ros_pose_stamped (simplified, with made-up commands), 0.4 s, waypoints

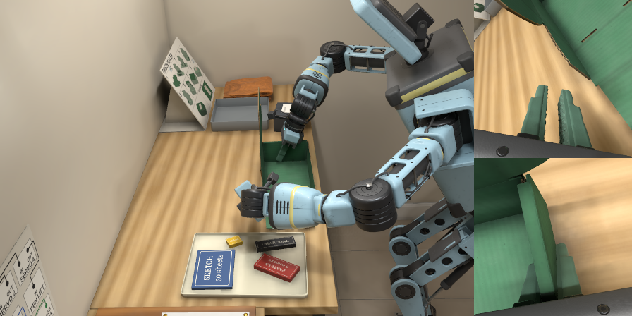R 548 -48 21, 39 8 -92, 18 -98 -1, 9. L 576 301 75, 23 -83 -51, -62 28 -73, 14. Base. Camera 266 1580 970, 23 -84 -50, -97 -22 -7
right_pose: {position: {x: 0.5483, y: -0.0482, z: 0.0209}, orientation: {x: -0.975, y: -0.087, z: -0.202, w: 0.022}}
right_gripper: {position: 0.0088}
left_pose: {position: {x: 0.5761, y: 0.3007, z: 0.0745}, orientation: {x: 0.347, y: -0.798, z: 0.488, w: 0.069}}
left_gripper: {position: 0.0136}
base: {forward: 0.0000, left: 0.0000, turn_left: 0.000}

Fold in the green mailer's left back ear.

right_pose: {position: {x: 0.5506, y: -0.0513, z: 0.0011}, orientation: {x: -0.974, y: -0.083, z: -0.208, w: 0.020}}
right_gripper: {position: 0.0000}
left_pose: {position: {x: 0.5847, y: 0.2682, z: 0.0484}, orientation: {x: 0.235, y: -0.865, z: 0.442, w: -0.044}}
base: {forward: 0.0001, left: 0.0001, turn_left: 0.000}
